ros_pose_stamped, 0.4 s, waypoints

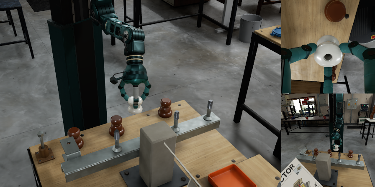R 371 -119 143, 1 1 -100, -72 69 0, 50, tips 0 -33 151, 29 17 151, -29 17 151. Base. Camera 1074 -874 878, -55 62 -56, 74 67 1
pose: {position: {x: 0.3715, y: -0.1193, z: 0.1428}, orientation: {x: -0.393, y: 0.920, z: 0.001, w: 0.004}}
gripper: {position: 0.0496}
thumb: {thumb_x: 0.0000, thumb_y: -0.0329, thumb_z: 0.1514}
index: {index_x: 0.0288, index_y: 0.0166, index_z: 0.1512}
middle: {middle_x: -0.0287, middle_y: 0.0166, middle_z: 0.1515}
base: {forward: 0.0000, left: 0.0000, turn_left: 0.000}

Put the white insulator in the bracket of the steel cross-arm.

pose: {position: {x: 0.3487, y: -0.2601, z: 0.1586}, orientation: {x: -0.217, y: 0.976, z: 0.002, w: -0.002}}
gripper: {position: 0.0350}
thumb: {thumb_x: 0.0000, thumb_y: -0.0070, thumb_z: 0.1405}
index: {index_x: -0.0032, index_y: -0.0014, index_z: 0.1342}
middle: {middle_x: 0.0033, middle_y: -0.0014, middle_z: 0.1345}
base: {forward: 0.0001, left: 0.0000, turn_left: 0.000}
